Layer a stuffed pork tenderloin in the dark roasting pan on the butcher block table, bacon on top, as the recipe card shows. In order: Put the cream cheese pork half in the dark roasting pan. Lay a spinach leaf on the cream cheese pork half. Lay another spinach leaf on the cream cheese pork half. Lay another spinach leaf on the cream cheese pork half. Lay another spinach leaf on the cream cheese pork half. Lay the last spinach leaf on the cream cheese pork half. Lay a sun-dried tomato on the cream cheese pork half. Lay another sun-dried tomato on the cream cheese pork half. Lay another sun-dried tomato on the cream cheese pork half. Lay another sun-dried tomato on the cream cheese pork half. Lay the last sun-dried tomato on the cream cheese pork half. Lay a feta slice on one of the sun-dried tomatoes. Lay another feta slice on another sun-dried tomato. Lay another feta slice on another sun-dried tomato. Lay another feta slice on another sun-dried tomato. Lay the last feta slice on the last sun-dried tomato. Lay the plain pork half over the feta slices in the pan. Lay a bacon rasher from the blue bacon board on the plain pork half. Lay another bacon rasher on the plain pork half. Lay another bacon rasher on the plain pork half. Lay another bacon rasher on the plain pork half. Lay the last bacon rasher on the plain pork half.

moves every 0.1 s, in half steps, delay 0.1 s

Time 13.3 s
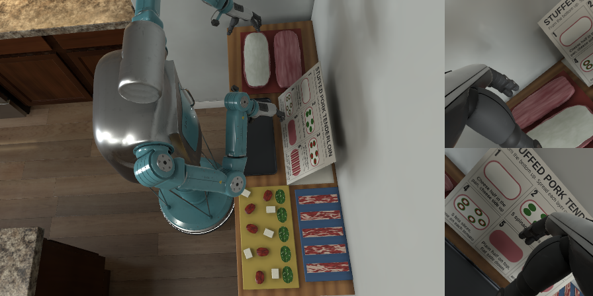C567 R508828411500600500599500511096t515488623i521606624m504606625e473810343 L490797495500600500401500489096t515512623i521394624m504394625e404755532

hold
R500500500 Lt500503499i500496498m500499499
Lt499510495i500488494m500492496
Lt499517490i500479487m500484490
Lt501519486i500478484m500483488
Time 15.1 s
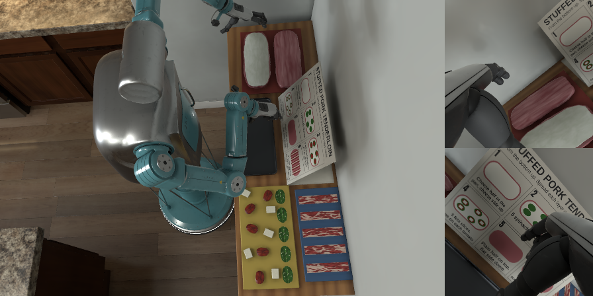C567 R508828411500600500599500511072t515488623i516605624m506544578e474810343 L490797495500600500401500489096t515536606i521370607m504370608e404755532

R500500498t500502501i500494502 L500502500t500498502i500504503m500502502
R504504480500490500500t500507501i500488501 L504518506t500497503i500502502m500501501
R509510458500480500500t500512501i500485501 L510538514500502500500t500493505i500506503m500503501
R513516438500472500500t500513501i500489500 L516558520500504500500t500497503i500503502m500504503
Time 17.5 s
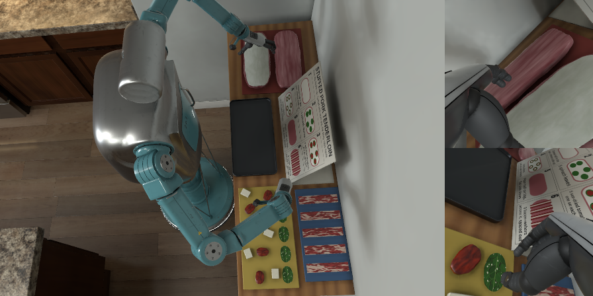C567 R522863346500600500536500593017t515524624i515569625m506543574e458796285 L503859513500600500400500498096t515532611i521375611m504375612e426764530

hold
L500502500
L500518502
L500538504
L498550502
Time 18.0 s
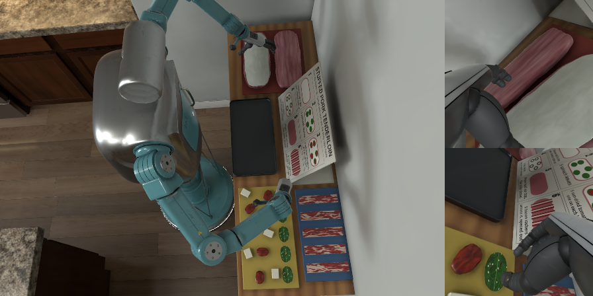C567 R522863346500600499536500593017t515524624i515569625m506543574e458796285 L503860513500600500400500498096t515532611i521375611m504375612e427765530

L498554502502500498500
L500544500
L500530500500500500500
L500514500
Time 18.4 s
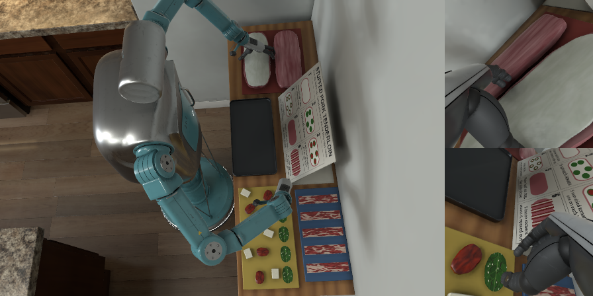C567 R522863346500600499536500593017t515524624i515569625m506543574e458796285 L503871513500600500400500498096t515532611i521375611m504375612e430772527

hold
hold
hold
Lt500495504i500506505m500504504
Lt500491506i500511508m500510508
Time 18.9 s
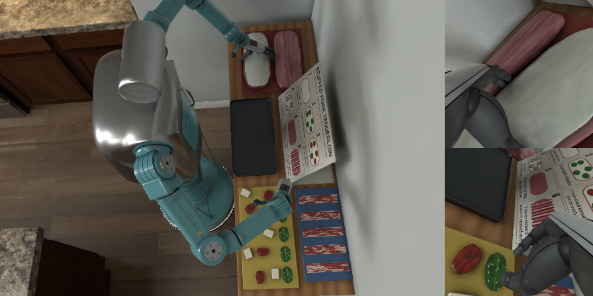C567 R522863346500600499536500593017t515524624i515569625m506543574e458796285 L502873513500600500400500498096t515531611i521375612m504375613e430773527

Lt500489507i500514509m500512509
Lt500492505i500514508m500513508
Lt500502500i500505503m500509505
Lt500498500i500507502m500501499
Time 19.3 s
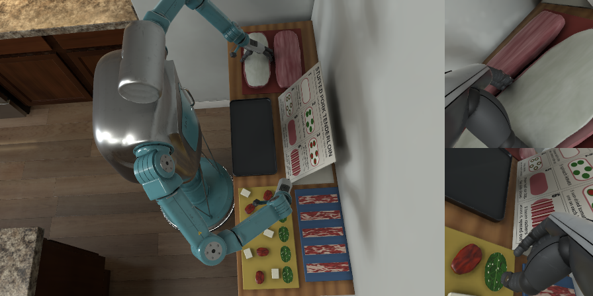C567 R522863346500600499536500593017t515524624i515569625m506543574e458796285 L503872513500600500400500498096t515526616i521385620m504387623e430773527

Lt501487504i500512503m500502498
Lt501476508i500517504m500505499
Lt501479507m500507500
Lt501476507i499522507m500512503
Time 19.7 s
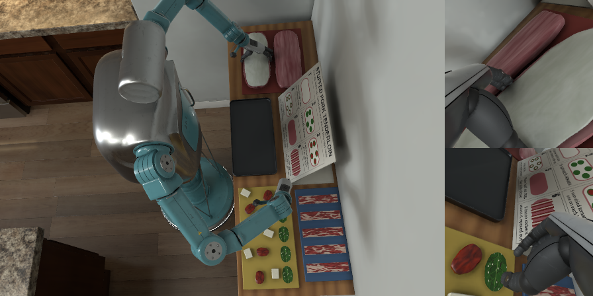C567 R522863346500600499536500593017t515524624i515569625m506543574e458796285 L503872513500600500400500498096t515523617i521387620m504387621e430773527

Lt501475507m500511503
hold
hold
hold
